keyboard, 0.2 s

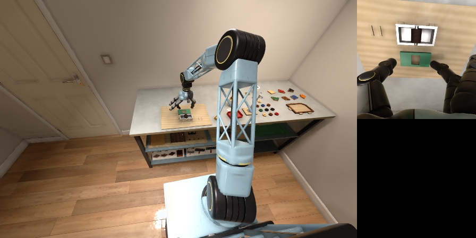R 56 702 768, -2 100 0, -99 -2 -11, 87, tips 0 -64 176, 30 125 157, 0 46 178, -30 124 157. Camera 804, 0 75 67, 100 0 0

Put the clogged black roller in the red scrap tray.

> d2 r2 s14 x19 thumb 0 5 0 middle 0 -7 0
